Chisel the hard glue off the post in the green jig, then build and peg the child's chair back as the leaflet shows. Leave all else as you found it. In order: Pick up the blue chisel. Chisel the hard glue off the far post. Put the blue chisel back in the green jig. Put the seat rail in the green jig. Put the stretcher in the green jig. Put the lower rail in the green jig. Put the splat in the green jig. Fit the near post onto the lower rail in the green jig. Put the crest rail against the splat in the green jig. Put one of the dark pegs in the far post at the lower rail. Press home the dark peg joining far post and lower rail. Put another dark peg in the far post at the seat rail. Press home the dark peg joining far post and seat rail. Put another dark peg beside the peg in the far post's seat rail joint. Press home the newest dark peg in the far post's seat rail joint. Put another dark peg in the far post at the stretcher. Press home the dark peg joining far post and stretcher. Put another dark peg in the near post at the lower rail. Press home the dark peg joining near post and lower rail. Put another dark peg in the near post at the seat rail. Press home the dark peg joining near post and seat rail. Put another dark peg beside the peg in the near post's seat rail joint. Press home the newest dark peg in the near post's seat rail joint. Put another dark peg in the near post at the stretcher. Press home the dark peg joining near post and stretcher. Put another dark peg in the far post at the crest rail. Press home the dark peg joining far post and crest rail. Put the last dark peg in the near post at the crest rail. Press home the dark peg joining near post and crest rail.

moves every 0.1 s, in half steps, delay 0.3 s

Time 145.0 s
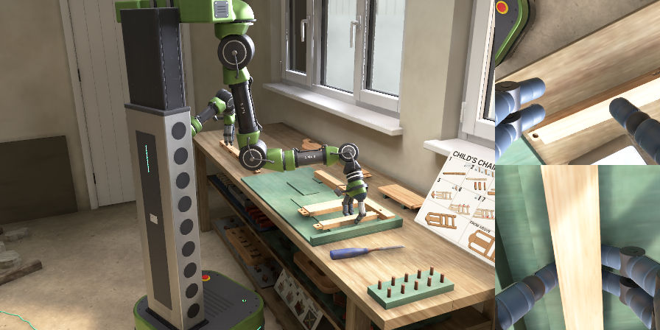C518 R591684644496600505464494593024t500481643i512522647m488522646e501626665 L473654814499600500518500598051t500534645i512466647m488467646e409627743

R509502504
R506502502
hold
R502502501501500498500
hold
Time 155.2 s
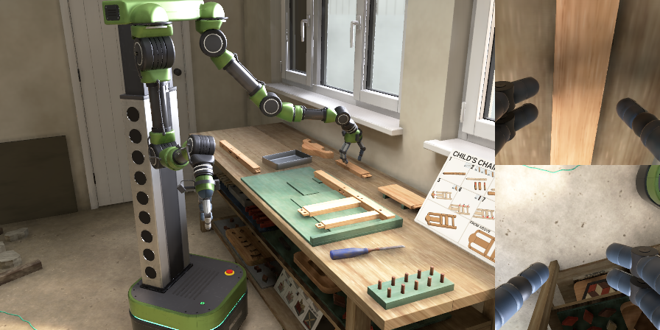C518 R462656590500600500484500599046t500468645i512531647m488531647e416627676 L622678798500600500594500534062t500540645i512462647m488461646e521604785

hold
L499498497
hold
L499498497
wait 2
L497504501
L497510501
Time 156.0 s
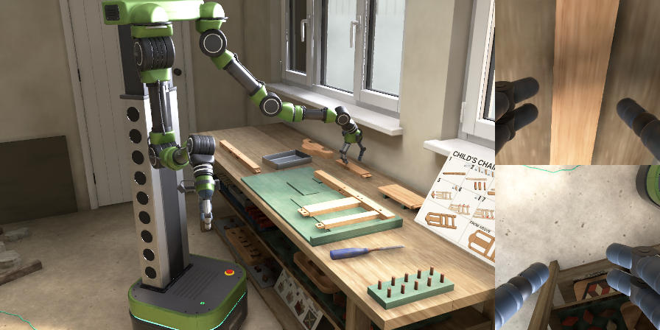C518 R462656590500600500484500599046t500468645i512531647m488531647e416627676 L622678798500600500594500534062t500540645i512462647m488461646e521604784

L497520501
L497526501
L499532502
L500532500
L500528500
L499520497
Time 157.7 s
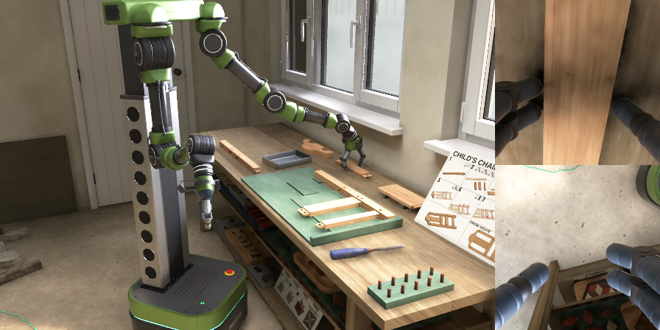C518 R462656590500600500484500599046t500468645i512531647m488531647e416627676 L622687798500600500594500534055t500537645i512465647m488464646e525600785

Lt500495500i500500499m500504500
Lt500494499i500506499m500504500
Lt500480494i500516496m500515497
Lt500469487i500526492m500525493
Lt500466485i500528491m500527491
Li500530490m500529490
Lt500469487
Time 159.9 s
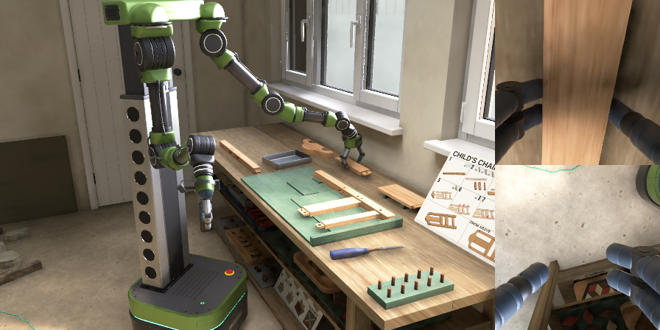C518 R462656590500600500484500599046t500468645i512531647m488531647e416627676 L621683798500600500594500535042t500528644i512469646m488469646e522603784

L439460429495480508500
L437462428496478507500
L437466428496478507500
L438474426497476505500
L438480426498476503500
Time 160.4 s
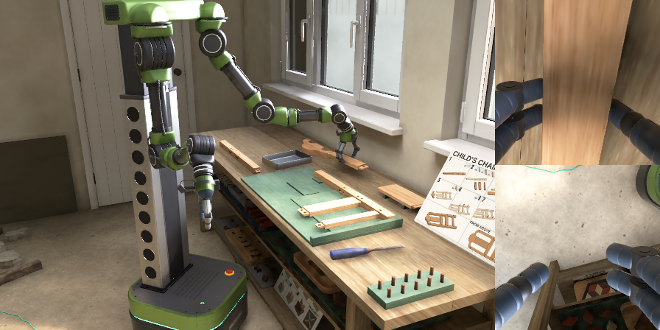C518 R462656590500600500484500599046t500468645i512531647m488531647e416627676 L612674787496600497590505544042t500528644i512469646m488469646e512611780

L439484425498476503500
L441488423499478502500
L439492422499478502500
L436494422500476500500
L435494424500476500500t500470488
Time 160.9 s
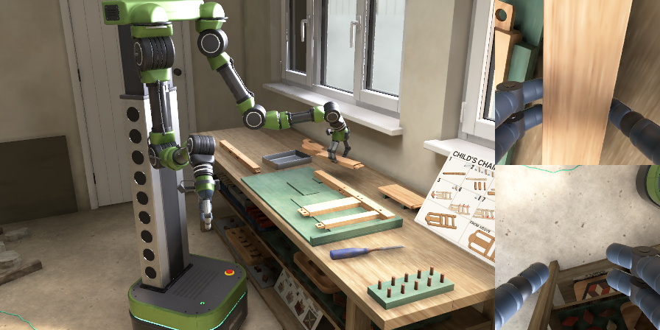C518 R462656590500600500484500599046t500468645i512531647m488531647e416627676 L599668771494600494581508559042t500528644i512469646m488469646e502616774

L438494423500476500500
L441494423499478502500
L441494423499478502500
L441494423499476502500
L441494423499476502500
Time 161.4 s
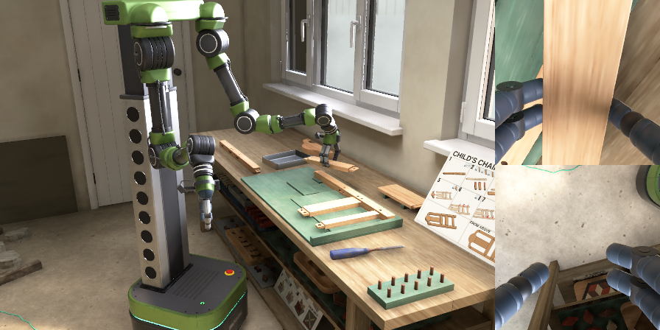C518 R462656589500600501484499599046t500468645i512531647m488531647e416627676 L586667755496600493569508571042t500528644i512469646m488469646e494620769

L444494428499478502500
L448496433500480500500
L458496444500484500500
L466498456500486500500
L479498474
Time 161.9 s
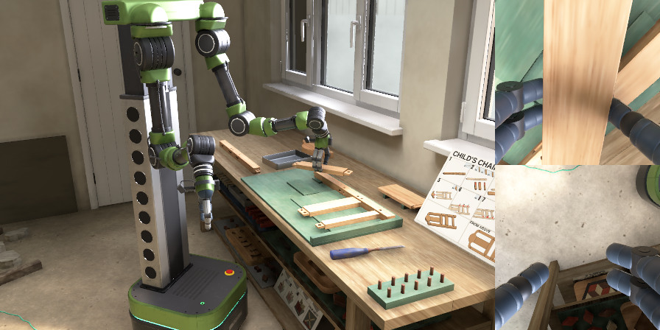C518 R462656589500600501484499599046t500468645i512531647m488531647e416627676 L575666740497600492558509581042t500528644i512469646m488469646e489621765

L489498488
hold
hold
hold
hold
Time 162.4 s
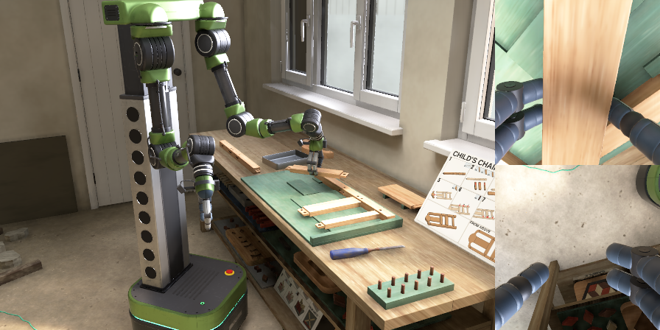C518 R462656589500600501484499599046t500468645i512531647m488531647e416627676 L568666730498600492549508587042t500528644i512469646m488469646e487621763

hold
L499500502
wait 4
Lt500470489m500530489
hold
B500499501
L500498500500502500500 B500498502
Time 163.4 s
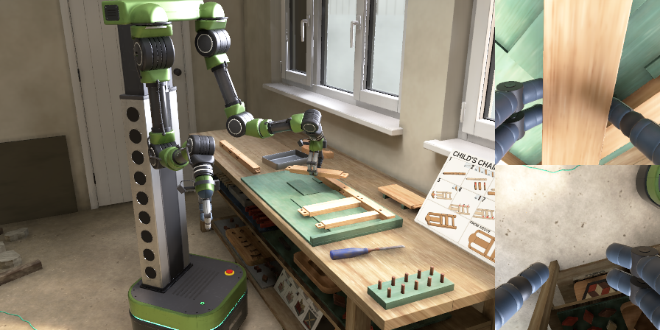C518 R462656589500600501484499599046t500468645i512531647m488531647e416627676 L568667729497600492549509587042t500528644i512469646m488469646e487621763

L501498498 B500498503
L501498496 B500497504
L499498497500502500500 B500497505
L499498497 B500496505
L501498496500504500500 B501496506
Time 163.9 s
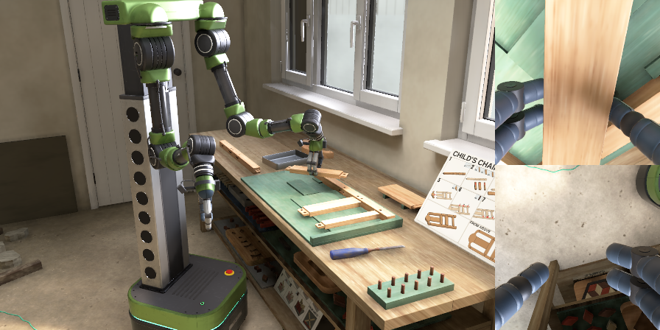C518 R463656589500600501483499599046t500468645i512531647m488531647e416627676 L568667730497600492549509587042t500529644i512470646m488470646e487621762

L503498495 B501496507
L503498495498504499500 B500496507
L503498495498504499500 B500495507
L502496494498504499500 B501494508
L501496491500504500500 B501494509
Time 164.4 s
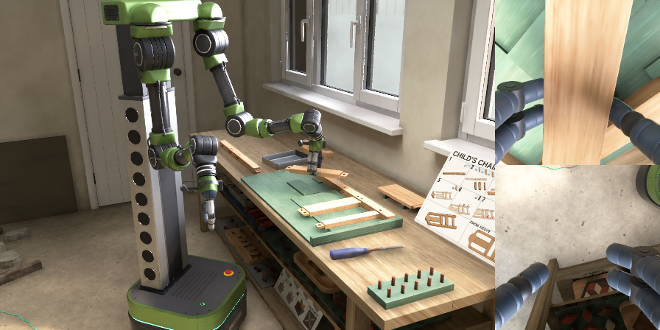C518 R465656588500600501481499598046t500468645i512531647m488531647e417627674 L568667730497600492549508587042t500529644i512470646m488470646e486621761

L504498491500504500500 B500493510
L504498491500506500500 B500493511
L503496492 B501492511
L504496491500506500500 B501492511
L505498489500506500500 B501492512
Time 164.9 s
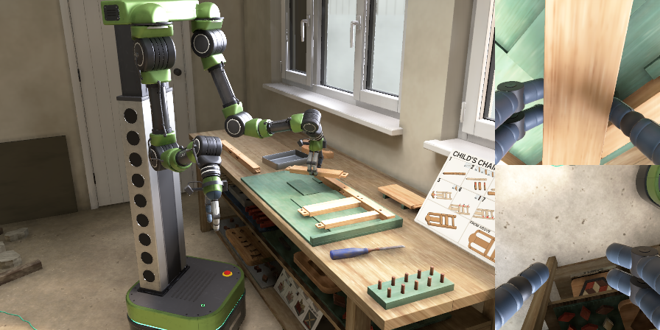C518 R469656587500600501478499598046t500468645i512531647m488531647e417627671 L568667730497600491548509587042t500529644i512470646m488470646e485620760

L505498489500506500500 B500492513
L505498489500506500500 B501491514
L505498489500506500500 B501490514
L504498486500508500500 B501490515
L504498486500508500500 B500490515
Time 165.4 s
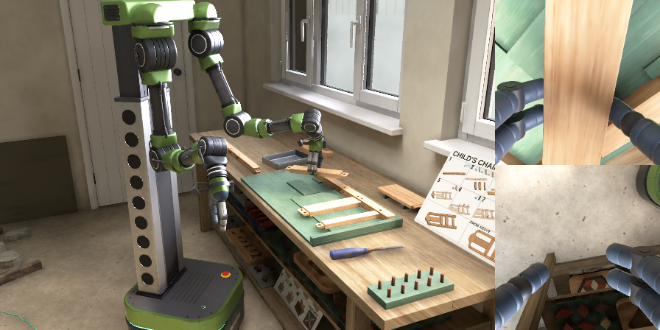C518 R474656585500600501474499597046t500468645i512531647m488531647e419627667 L568667730497600492548509587042t500529644i512470646m488470646e484620758

L504496486498508499500 B501489516
L506496487498508499500 B501489516
L507498486500508500500 B501489517
L508498484500508500500 B501488517
L507498486500508500500 B501488518
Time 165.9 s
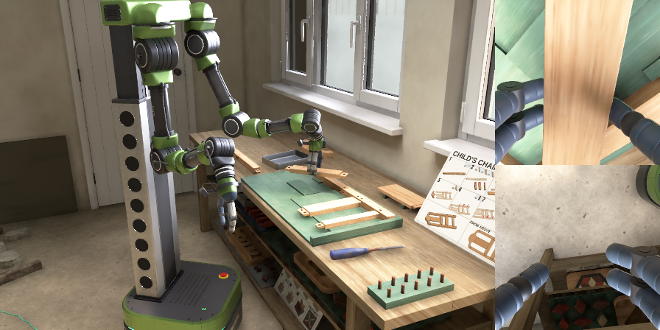C518 R481656583500600501469499595046t500468645i512531647m488531647e421627662 L567667730497600492548509587042t500529644i512470646m488470646e482619755

L507498483500510500500 B501488518
L507498483500510500500 B501487519
L507496483498510499500 B501487519
L508496481498510499500 B501487520
L508498481500510500500 B501486520
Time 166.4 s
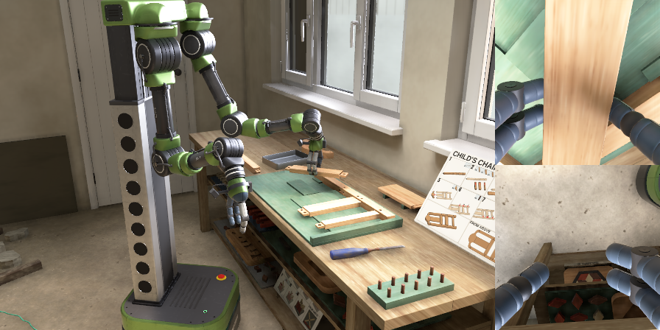C518 R489656582500600501462499593046t500468645i512531647m488531647e424627656 L568667731497600491548509587042t500529644i512470646m488470646e481618752

L509498482500510500500 B502486521
L508498481500510500500 B502486521
L509498482500510500500 B501486522
L508498481500510500500 B501485522
L509496479499510497500 B501485522
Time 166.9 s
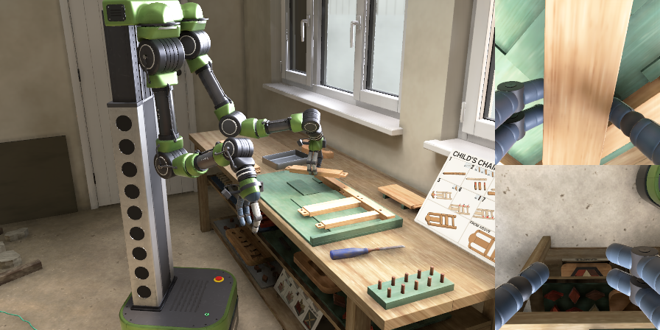C518 R498656580500600501456499590046t500468645i512531647m488531647e428627650 L568667731497600491548509587042t500529644i512470646m488470646e479617748

L509496479499512497500 B501485522
L509498479500512500500 B501484523
L509498479500512500500 B502484523
L510498478500512500500 B502484524
L510498478500512500500 B502484524
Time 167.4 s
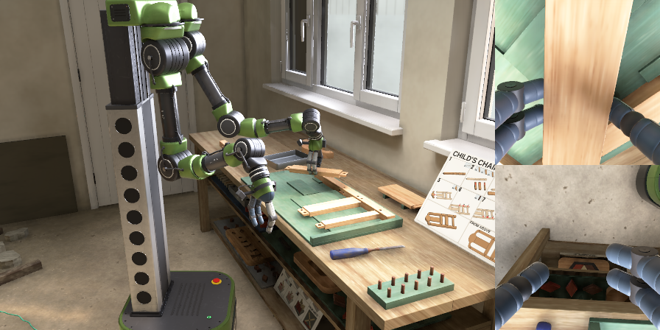C518 R508656580500600501448499586046t500468645i512531647m488531647e432627643 L568666731498600491547509588042t500529644i512470646m488470646e477616744

L510498478500512500500 B501484524
L510498478500512500500 B501484524
L510496478498512499500 B502483525
L510496478498512499500 B502483525
L510498478500512500500 B502483525
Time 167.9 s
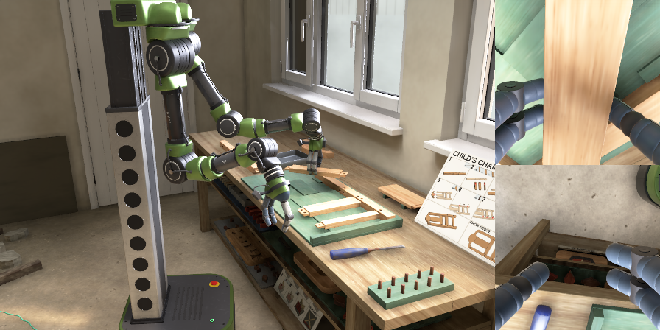C518 R519656580500600501441499581046t500468645i512531647m488531647e438627637 L568667732497600492547509588042t500529644i512470646m488470646e476615739

L511498476500512500500 B501483525
L508498477500512500500 B501483525
L508498477500512500500 B502483526
L508498477500512500500 B502483526
L513498477498512499500 B502483526
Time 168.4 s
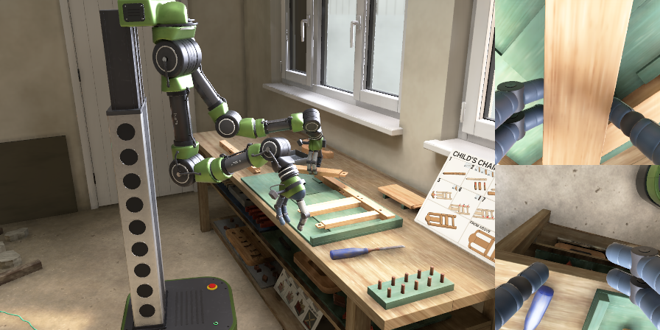C518 R530656581500600500434499575046t500468645i512531647m488531647e445627630 L568667732497600491547509588042t500529644i512470646m488470646e475613734

L512496474498514499500 B501482526
L509496475498514499500 B502482526
L509496475501514498500 B502482526
L511498476501512498500 B502483526
L510498478500512500500 B501483526
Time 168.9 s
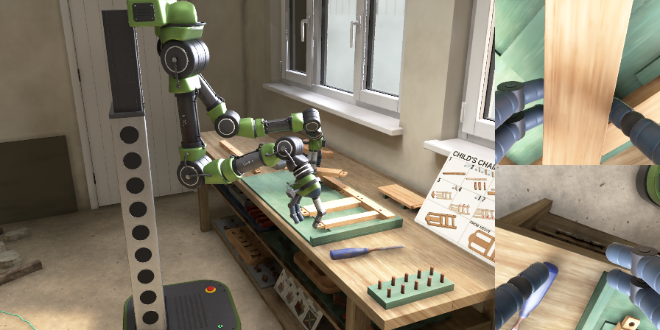C518 R542656584500600500427499568046t500468645i512531647m488531647e452627624 L567667733497600491546509588042t500529644i512470646m488470646e474612729

L510498478500512500500 B501483526
L511496476500512500500 B502482526
L511498476500514500500 B502482526
L511498476500514500500 B502482526
L509498475498514499500 B501483526
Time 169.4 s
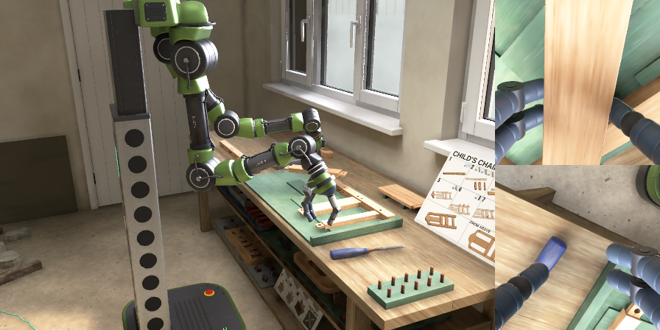C518 R553656588500600500421499561046t500468645i512531647m488531647e460627619 L567667733497600491546509588042t500529644i512470646m488470646e474611723

L509496475498512499500 B501483526
L508496477500512500500 B502483526
L510498478500512500500 B502482525
L511498476500512500500 B502483525
L511498476500512500500 B501483525
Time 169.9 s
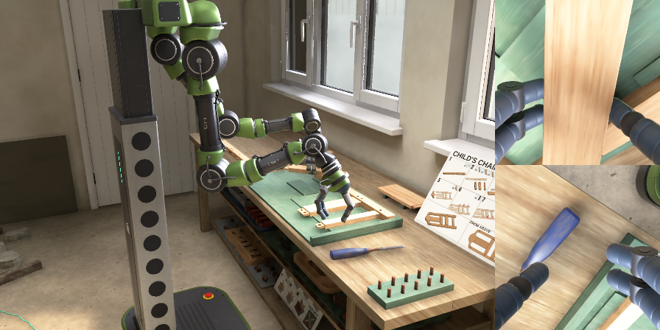C518 R563656592499600500416499554046t500468645i512531647m488531647e468627615 L567667733497600491546509588042t500529644i512470646m488470646e474610718

L509496475501512498500t500470490m500530489 B501483525
L508498477499512497500 B501483525
L508496477498512499500 B502483525
L510498478500512500500 B502484525
L511498479500512500500 B502484524
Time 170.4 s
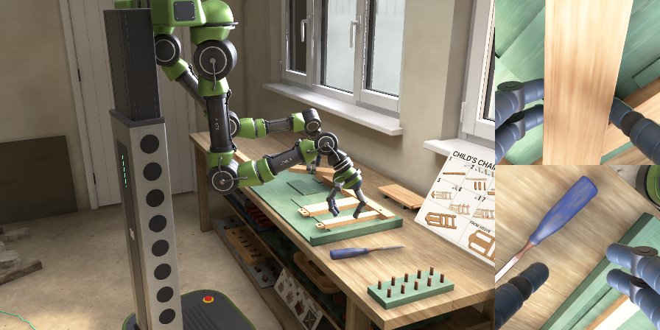C518 R575656598499600500410499545046t500468645i512531647m488531647e477627611 L567667734497600491546509588042t500529644i512470646m488470646e474609713

L510498478500512500500t500468488i500528490m500528489 B502484524
L507496478500512500500 B501484524
L508496477500512500500 B501484523
L509496479500512500500 B501484523
L510498478500512500500 B502485523
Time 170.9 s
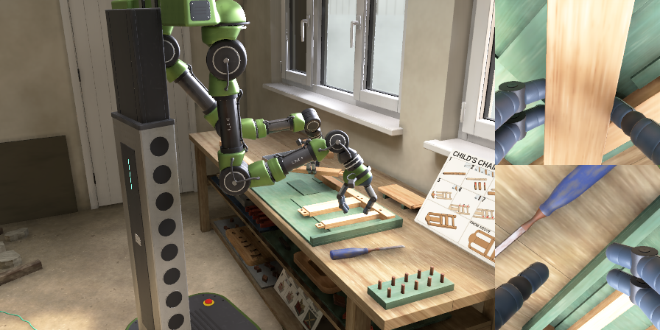C518 R584656604499600500407499536046t500468645i512531647m488531647e486627609 L567667734497600491546509589042t500530645i512471646m488471646e475608708

L509498479498512499500 B502485522
L509498479498510499500 B501485522
L509496479499510497500 B501485522
L509496479501510498500 B501486521
L508496481501510498500 B501486520
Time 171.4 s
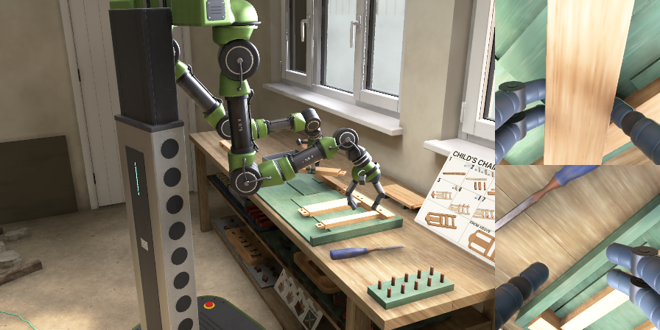C518 R592656611499600500404499528046t500468645i512531647m488531647e494627607 L566667734497600491546509588042t500530645i512471646m488471646e476607704

L508498481500510500500 B501486520
L508498481500510500500 B502487520
L508498481500510500500 B502487520
L507498483500510500500 B501487519
L507496483500510500500 B501487519
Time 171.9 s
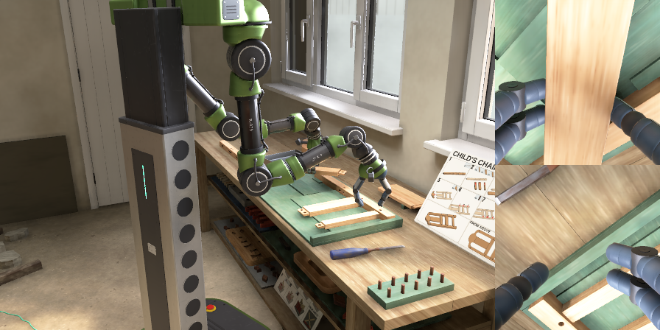C518 R599656618499600500402499521046t500468645i512531647m488531647e501627606 L566667734498600491545509589042t500530645i512471646m488471646e476607700

L505496482500510500500 B501488518
L507496483500508500500 B501488518
L505498484500508500500 B501489517
L505498484500508500500 B501489516
L505498484500508500500 B501489516
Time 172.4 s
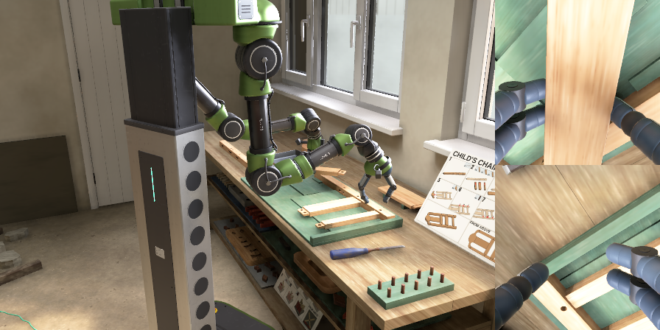C518 R605656624499600500401499513046t500468645i512531647m488531647e508627606 L566667735497600492546509589042t500530645i512471646m488471646e478607696

L505498484498508499500 B501489516
L505496484498508499500 B501490515
L504496486500508500500 B500491514
L504498486500506500500 B500491513
L503498488501506498500 B501491513
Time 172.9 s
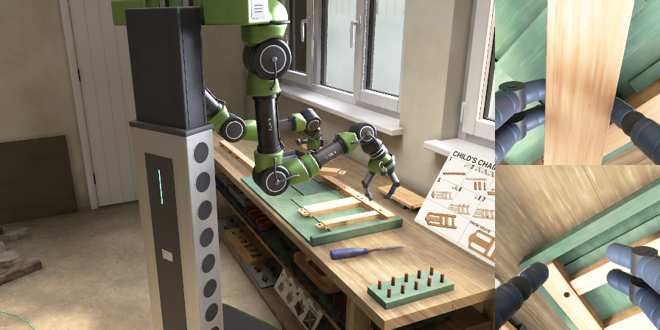C518 R609656630499600500400499508046t500468645i512531647m488531647e514627606 L566667735497600491545509589042t500530645i512471646m488471646e479607693

L503498488501506498500 B501492513
L505498489500506500500 B501492512
L503496488500506500500 B501492511
L502496489 B501493510
L502498489500504500500 B500494510
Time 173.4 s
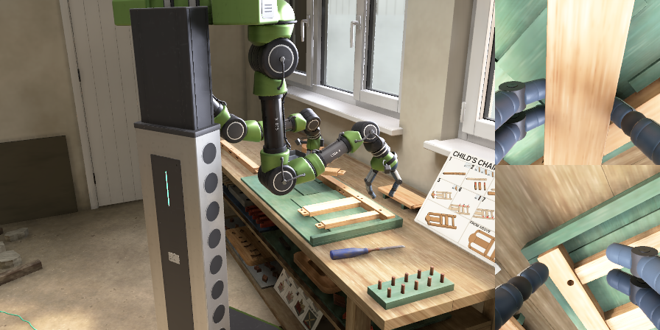C518 R613656635499600500400499502046t500468645i512531647m488531647e519627606 L566667735498600491545509589042t500530645i512471646m488471646e479607691

L501498491500504500500 B500494509
L501496491500506500500 B500494509
L503496492 B501494508
L503496492500504500500 B501495507
L502498494 B500495507
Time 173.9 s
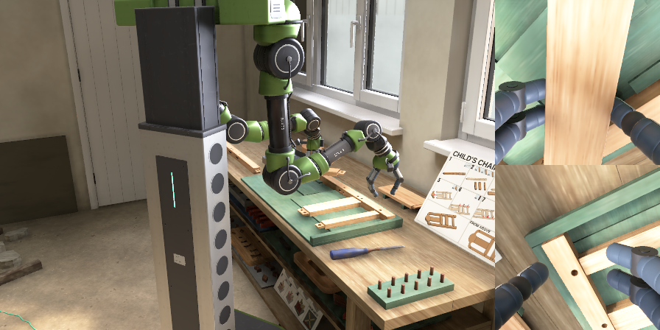C518 R616656640499600500400499499046t500468645i512531647m488531647e523627606 L566667735497600491545509589042t500530645i512471646m488471646e480607689

L500498493500504500500 B500496506
B500496505
L500496493 B500497505
B500497504
L501498496498502499500 B500498503
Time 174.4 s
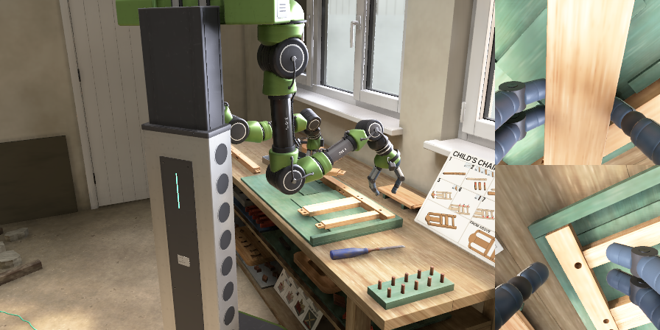C518 R618656642499600500400499496046t500468645i512531647m488531647e526627607 L566667735497600491545509589042t500530645i512471646m488471646e481607687

B500499503
B500499502
L498496499
hold
hold
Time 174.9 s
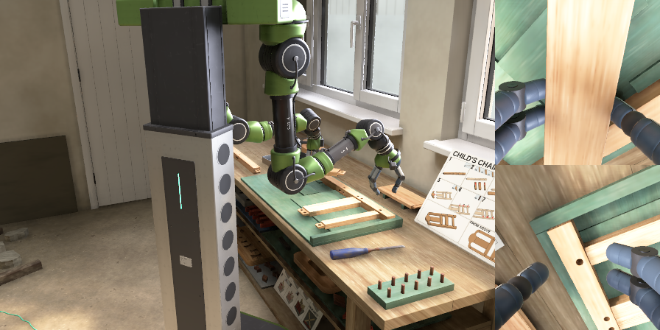C518 R618656644499600500400499494046t500468645i512531647m488531647e527627607 L566667735497600491545509589042t500530645i512471646m488471646e481607687

L495500492500496500500
L493502486500490500500
L490504475500484500500
L490504467502480501500
L489506462502474501500
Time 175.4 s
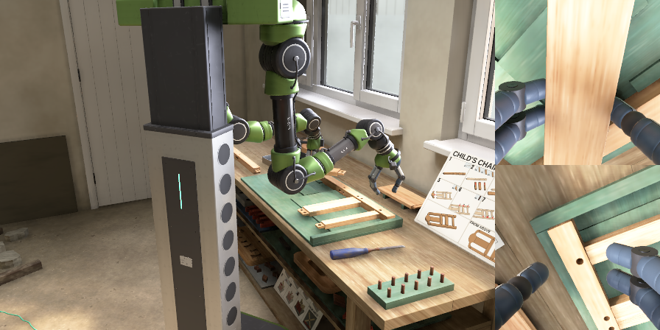C518 R618656644499600500400499494046t500468645i512531647m488531647e527627607 L566667735497600491545510589042t500530645i512471646m488471646e481607686

L488508456502472501500
L487508454502470501500
L488506452502470501500
L488506452501470503500
L487506454501470503500
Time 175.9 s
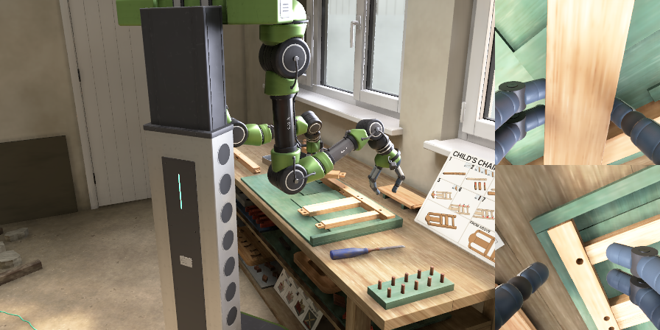C518 R618656644499600500400499494046t500468645i512531647m488531647e527627607 L564668728498600491531509595042t500530645i512471646m488471646e480609683

L489504455502470501500
L490504457502470501500
L491506456502470501500
L489506455502470501500
L490508453501470503500
